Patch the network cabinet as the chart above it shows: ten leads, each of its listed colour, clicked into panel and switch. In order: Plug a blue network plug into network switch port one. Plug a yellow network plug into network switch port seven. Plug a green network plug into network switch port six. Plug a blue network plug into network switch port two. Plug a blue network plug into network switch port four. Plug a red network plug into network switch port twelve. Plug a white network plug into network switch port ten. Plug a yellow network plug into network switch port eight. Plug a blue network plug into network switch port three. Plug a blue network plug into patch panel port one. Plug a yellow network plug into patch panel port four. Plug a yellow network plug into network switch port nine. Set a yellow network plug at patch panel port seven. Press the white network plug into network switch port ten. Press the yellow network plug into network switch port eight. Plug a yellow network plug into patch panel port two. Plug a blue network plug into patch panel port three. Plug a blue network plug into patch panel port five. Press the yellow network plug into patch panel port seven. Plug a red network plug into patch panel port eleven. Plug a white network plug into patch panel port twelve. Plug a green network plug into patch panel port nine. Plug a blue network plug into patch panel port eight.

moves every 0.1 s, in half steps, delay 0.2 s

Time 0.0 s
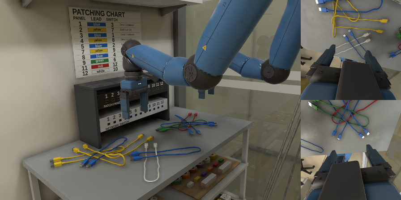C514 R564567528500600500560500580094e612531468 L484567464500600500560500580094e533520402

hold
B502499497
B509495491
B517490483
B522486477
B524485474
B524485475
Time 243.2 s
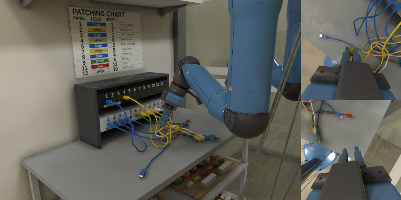C514 R592557539467592521515483597024e628546461 L510572467459590512529500596014e553546387

L502444600502532500500
L498446601500532500500
L488454600500532500500
L476464600500528500500
L459482598502522500500
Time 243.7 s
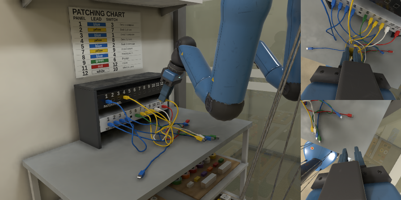C514 R592557539467592521515483597024e628546461 L510557495464590524557501582014e547542412

L447500593502516500500
L439512582502510500500
L440518568502506500500
L453520548
L471518528
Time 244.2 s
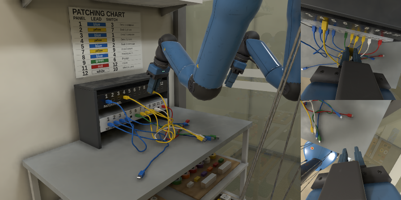C514 R592557539467592521515483597024e628546461 L494558520468590529568500573014e538532431

L485510512
hold
L500500498500500500500
hold
L498500500
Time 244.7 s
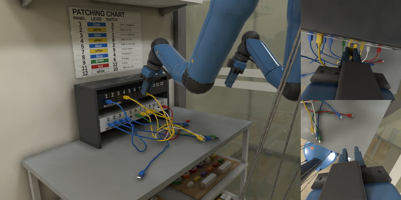C514 R592557539467592521515483597024e628546461 L492560523468590530568500573014e536530433

L495502505498500498500
L489502507498502496500
L487500510
L487498512
L487498512
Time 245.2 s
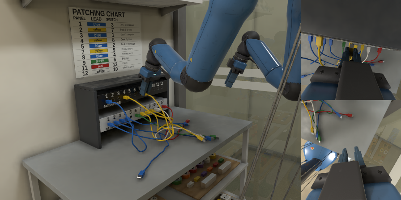C514 R592557539467592521515483597024e628546461 L490561524470591529569500572014e534528436

L485500512
L484502514
L482502516
hold
hold
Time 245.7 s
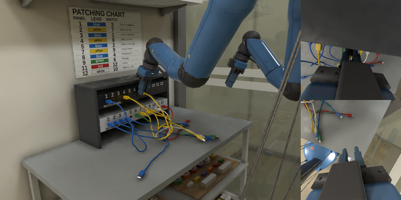C514 R593557538467592521515483597024e628546461 L488560526471592528569500572014e533526438

L493502505
L500502500
L500502498
hold
L500502500
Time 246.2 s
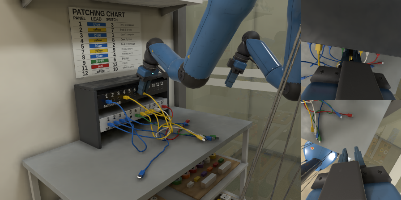C514 R592557539467592521515483597024e628546461 L488560526470591529569500572014e533527437

hold
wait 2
L500502500500500500514
L500502500500500500510
hold
hold
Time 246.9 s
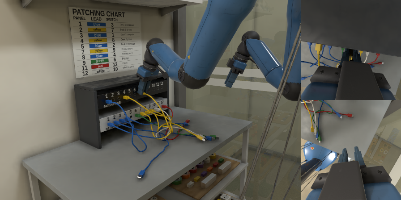C514 R592557539467592521515483597024e628546461 L488560526470591529569500572018e533527437

hold
hold
R488496497502502502500 L503486492
R465490494502506504500 L510464481
R434492490501510506500 L508460453498504500500
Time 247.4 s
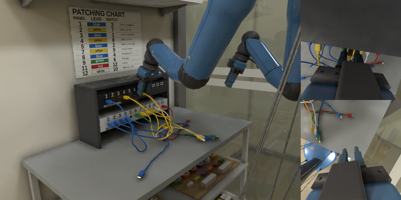C514 R592557539467592521515483597024e628546461 L488560526470591529569500572024e534527437

R404498487497516506500 L500474415496510500500
R385506486493522509500 L491488390496514500500
R378512488493524511500 L488496381494516503500
R376516491495526511500 L487500379494518503500
R378516492495528513500 L489500378494520503500
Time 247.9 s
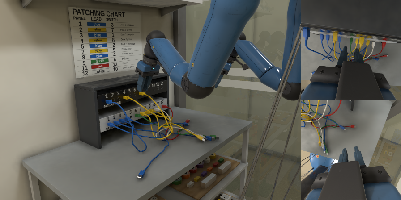C514 R568557536465590524530487594024e626546466 L488553506472591530575502566024e536536422

R381520496496528515500 L487500379493522505500
R381524498498528514500 L484502381493522505500
R383530500498526514500 L482504381493522505500
R383538502499524512500 L480502380495522505500
R394548509499522512500 L482502379495522505500
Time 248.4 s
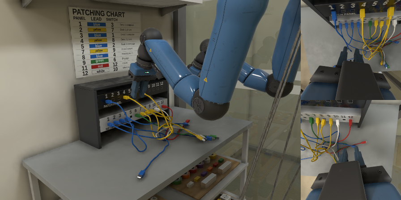C514 R534563535462587531555495583024e614544473 L484553473474592531586508550024e541544400

R413556516499518510500 L484504379495522507500
R438554522501514508500 L485504379495520509500
R464544520 L487504379495518507500
R484530514 L488506383497516506500
R495512509 L487508391497514506500
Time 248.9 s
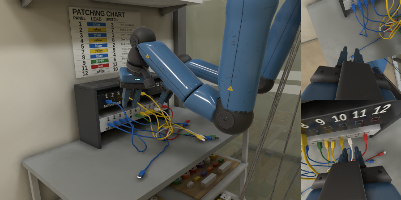C514 R510578539461584538569500572024e602541478 L479554436475591533594515529024e551546386

L488512413497512504500
L489516443496508498500
L492514471496502497500
L497506488496500498500
hold
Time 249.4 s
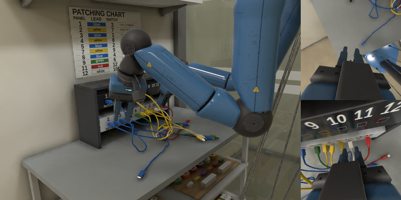C514 R509580540461584538569500572024e601541478 L476556417477591533596518520024e556546385

hold
hold
R498506504500492500500
R495514509500484500500
R491516511500484502500
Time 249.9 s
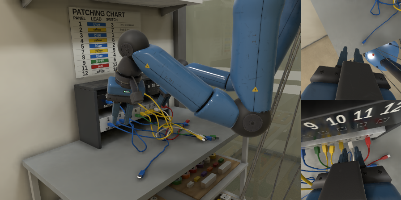C514 R509580540460584537568500573024e601541479 L476557416477592532596518520024e556546385

R489518511500488502500
R489520509
R491518505500498500500
R494510503
hold
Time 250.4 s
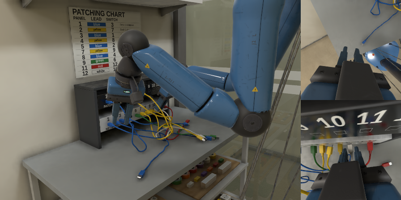C514 R506586543456583533560500580024e600540481 L476557416477592532596518520024e556546385

hold
R500498500500500500476
hold
hold
hold
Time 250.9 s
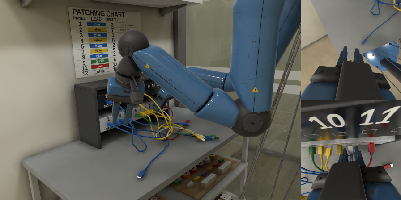C514 R506586543456584533560500580015e600540481 L476557416477592532596517520024e556546385

hold
hold
hold
hold
hold
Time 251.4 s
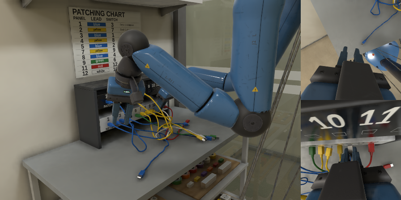C514 R506586543456584533560500580014e600540481 L476557416477592532596517520024e556546385

R500500500500504500500
R500500498500506500500
R500500498500506498500
R502500498500508498500
R502500498498508498500
R502500498498508498500
R502500496498508498500
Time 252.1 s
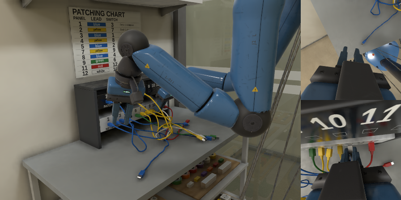C514 R506586543459584536565500576014e599539481 L476557416477592532596517520024e556546385

R502500498500506498500
R502500498500504500500
hold
hold
R500502502
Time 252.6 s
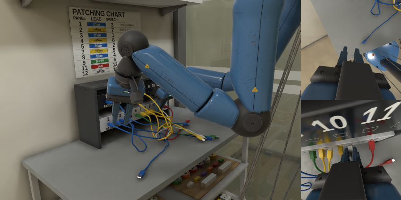C514 R505586542461584537569500572014e598539481 L476557416477592532596517520024e556546385

R495502507
R491502511
R490502515 L498500502
R490502515500500500500
R493502511
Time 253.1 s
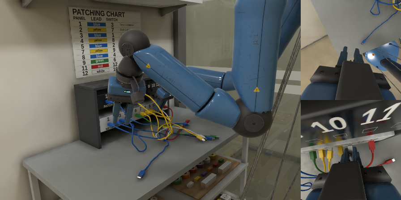C514 R505586543461585537569500573014e597538482 L476557415477592532596518520024e556546385

R500502502
R506502497
R508502497
hold
hold
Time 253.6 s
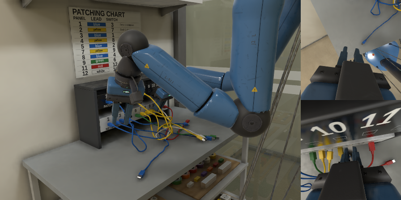C514 R505586543461584537569500573014e598539481 L476557416477592532596517520024e556546385

R506502497498500498514
R506502497498500498507
hold
hold
R504494498
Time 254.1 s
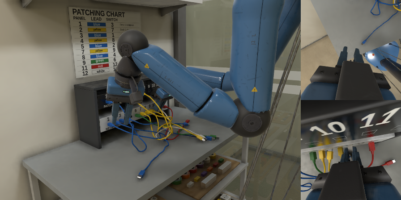C514 R506586543461584537569500573026e598539481 L476557416477592532596517520024e556546385

R507478491
R512456482
R509426477
R501402474502502500500
R488396465504508503500
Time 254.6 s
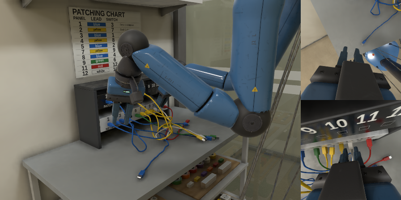C514 R508576539461585536569500573021e600540479 L476557416477592532596517520024e556546385

R478404450507512507500
R479432426509516507500
R488470413511518509500
R494530432509516507500
R494580464507510505500
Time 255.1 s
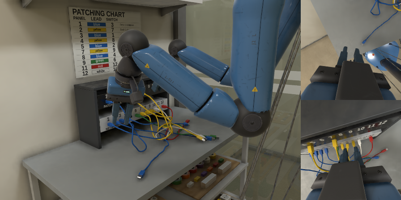C514 R504556523461579547577500564021e597540473 L476557416477592532596517520024e556546385

R489600495502504504500
R486596514
R485572522500500500500
R485544522
R491520511
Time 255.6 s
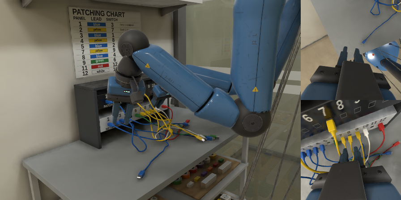C514 R501579521462577552580500560021e600541471 L476557416477592532596518520024e556546385

R498506502
hold
hold
hold
hold
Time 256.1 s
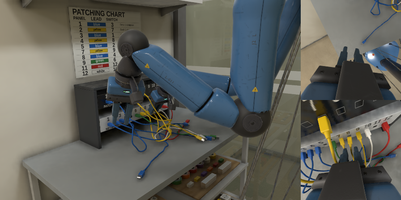C514 R500581522462577551580500560021e599541471 L476557416477592532596518520024e556546385

hold
hold
hold
hold
hold
hold
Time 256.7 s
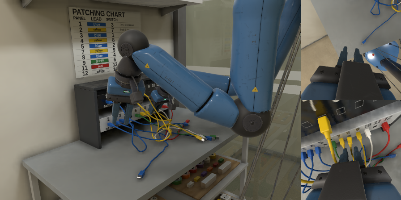C514 R500581523462577551580500560021e599541471 L476557416477592532596517520024e556546385

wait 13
R497506506500500500495
R493514513500498500500
R492516515
R491516513500498500505
R493516511
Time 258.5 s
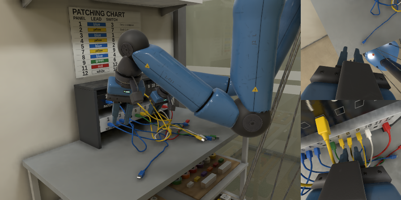C514 R498584525461577551580500561016e598540472 L476557416477592532596517520024e556546385

R493514509
hold
hold
hold
hold
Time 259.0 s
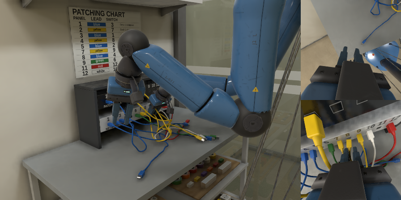C514 R497586526461577551579500561016e597540473 L476557416477592532596518520024e556546385

hold
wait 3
R497500506500500502484
hold
hold
hold
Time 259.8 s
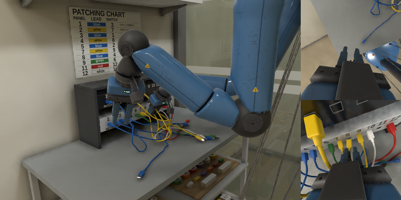C514 R497587526460577550579500562016e597540473 L476557416477592532596518520024e556546385

hold
hold
hold
hold
hold
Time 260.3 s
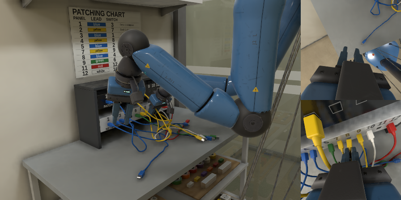C514 R497587526460577550579501562010e597540473 L476557416477592532596518520024e556546385

hold
R497500506502498500500
R499500506502496500500
R497500506500494500500
R497500506500494500500
R499500508500494502500
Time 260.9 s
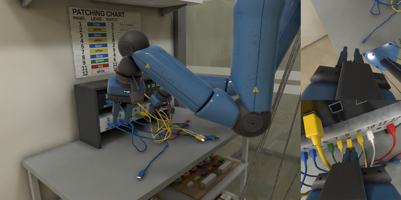C514 R498587526459577549577500564006e598540473 L476557416477592532596518520024e556546385

R499500508500494502500
R497500508502494500500
R497500508502494500500
R497500508500494502500
R497500508500494502500
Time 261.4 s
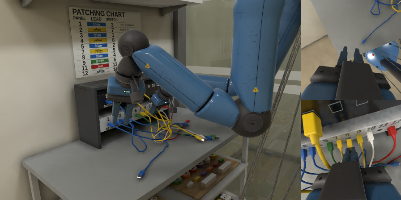C514 R498587527456577547573500568006e599541473 L476557416477592532596518520024e556546385

R497500508500494500500
R495500509500494500500
R491500511
R488500514
R484500516502500502500
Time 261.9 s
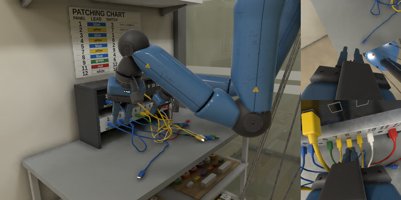C514 R498587527454577544569500572006e600541474 L476557416477592532596518520024e556546385

R482500518
hold
hold
R493500509
R497498504
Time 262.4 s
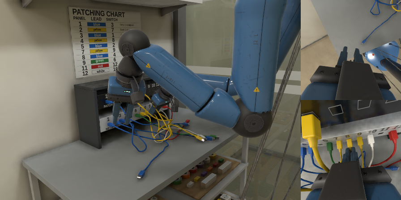C514 R498587528454577544569500573006e599541474 L476557415477592532596518520024e556546385

R498500502
hold
hold
hold
hold
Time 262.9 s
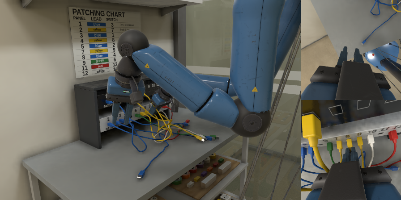C514 R498587528454577544569500572006e600541474 L476557416477592532596518520024e556546385

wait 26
R498500502500500500515
hold
hold
hold
R498500502
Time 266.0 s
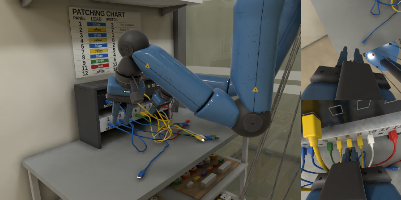C514 R498587528453577544569500573021e600541474 L476557416477592532596517520024e556546385

hold
R504494498
R513482490
R516476486
R516476486
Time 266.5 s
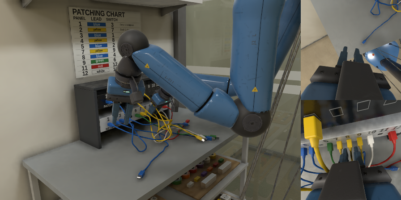C514 R499585527453577544569500572021e601541473 L476557416477592532596517520024e556546385

R511480491
R505492495
hold
R500500500
hold
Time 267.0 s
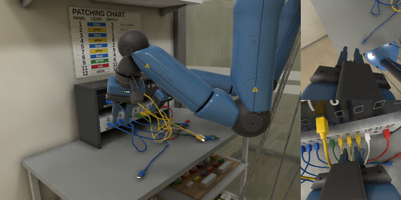C514 R501581525453577544569500572021e604542472 L476557416477592532596517520024e556546385

hold
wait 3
R504472498500500500503 L506488517503508512500
R510440497 L513476541509520523500
R520412496 L517466571512532531500
R530396496 L517462593512542537500
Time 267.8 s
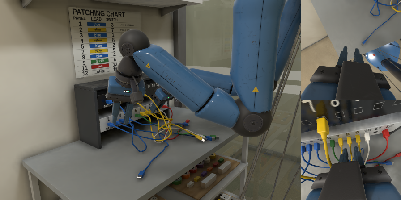C514 R502577525453577544569500572021e604542472 L477555419473590535596523516024e560546384

R540394499500496498500 L518464601513548541500
R551402502500492496500 L520470596513548543500
R567414508499488494500 L532476581511546539500
R582426510499484492500 L544478565506546536500
R596444515501482490500 L550480550500544530500
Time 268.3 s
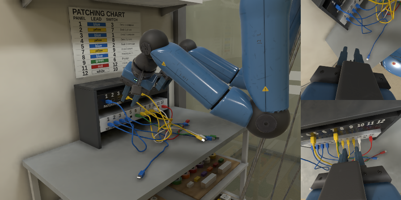C514 R515547525453578541564499576024e606543473 L483546446463571560578559479024e566545378

R605462516503480490500 L554482544497540525500
R609480517505478489500 L553486538495536523500
R609494517507478489500 L550490534492536521500
R609506519507478489500 L548492532492534519500
R607516521509478487500 L544492533492532519500
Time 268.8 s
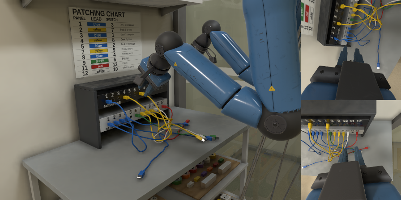C514 R541538528452581535549492587024e617545472 L496542457470565569551573454024e568544373

R610524523510480485500 L544496533494530519500
R610532523508480483500 L544498533494530519500
R609540521506482483500 L544500533492530519500
R605546522504484481500 L544502535492528517500
R593550521500486480500 L546504535490530517500
